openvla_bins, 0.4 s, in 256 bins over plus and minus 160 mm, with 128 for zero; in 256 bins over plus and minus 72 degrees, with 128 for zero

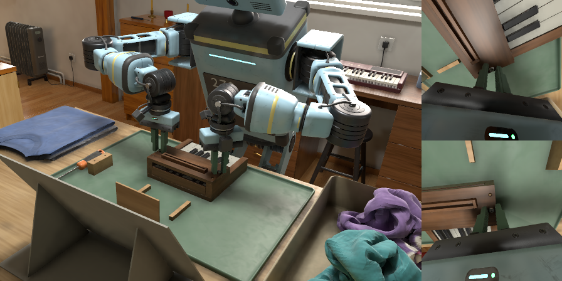R -156 22 1197, -5 89 45, -91 -23 35, 18. L 23 79 1102, -5 89 45, 95 -10 31, 17. Base. Camera 649, 5 -89 -44

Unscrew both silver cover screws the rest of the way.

128 128 128 124 206 167 41 128 128 128 123 208 168 39 128 128 128
